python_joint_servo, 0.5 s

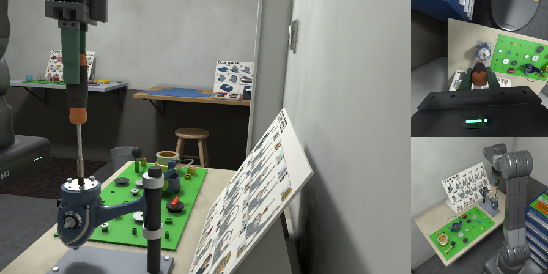R joints 26 30 73 -2 78 137, 483 -291 329, -3 -2 -100, -29 96 -1, 31. Torso joints 471. Base. Camera 747 -768 373, -13 96 -25, 99 15 5
arm.servo_j([0.462, 0.527, 1.277, -0.030, 1.357, 2.392])
arm.gripper.move(0.031)
torso.move(0.471)
base.move(0.000, 0.000, 0.000)

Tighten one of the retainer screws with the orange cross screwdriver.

arm.servo_j([0.465, 0.527, 1.265, -0.026, 1.379, 2.389])
arm.gripper.move(0.001)
